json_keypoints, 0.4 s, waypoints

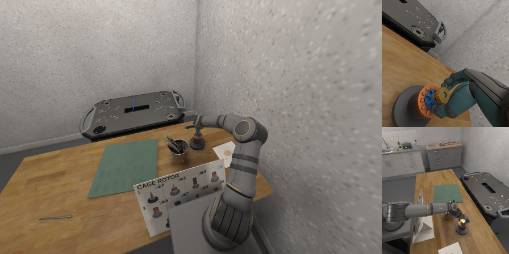R 594 -100 149, -3 0 -100, 91 -41 -3, 39, tips 13 13 104, 20 65 105, 5 65 105. Base. Camera 17 134 816, 67 -21 -71, -30 -95 0
{"arm": {"points": [597.1, -100.2, 269.1, 566.7, -88.0, 149.9, 620.7, -112.4, 148.4], "thumb": [12.7, 13.0, 104.4], "index": [19.8, 64.8, 105.2], "middle": [5.3, 65.1, 105.2]}, "base": [0.0, 0.0, 0.000]}

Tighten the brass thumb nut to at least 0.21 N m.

{"arm": {"points": [595.6, -100.3, 271.0, 567.3, -113.9, 151.4, 620.9, -87.7, 150.7], "thumb": [12.8, 12.6, 104.4], "index": [20.0, 64.6, 105.2]}, "base": [0.0, -0.1, 0.000]}
